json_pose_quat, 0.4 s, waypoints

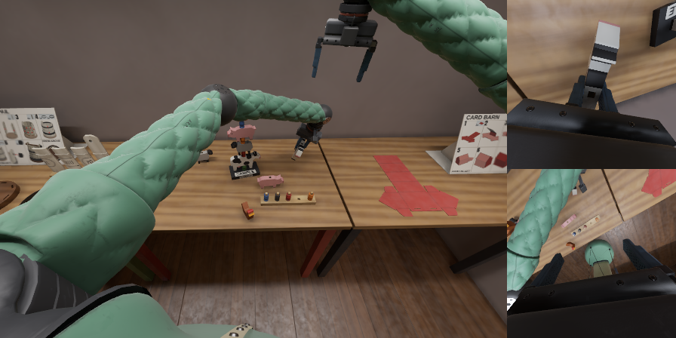R 761 -31 545, 0 0 -100, 0 -100 0, 110. L 976 30 110, 1 31 -95, 4 95 31, 24. Base. Camera 147 22 740, 68 21 -70, 30 -96 0
{"right": {"position": [0.761, -0.031, 0.545], "rotation": [0.000, 1.000, 0.000, -0.001], "gripper": 0.110}, "left": {"position": [0.976, 0.030, 0.110], "rotation": [0.000, 0.020, 0.988, 0.156], "gripper": 0.024}, "base": [0.000, 0.000, 0.000]}

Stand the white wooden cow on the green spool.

{"right": {"position": [0.762, -0.030, 0.545]}, "left": {"position": [0.978, 0.072, 0.190], "rotation": [-0.005, -0.024, 0.988, 0.150], "gripper": 0.000}}
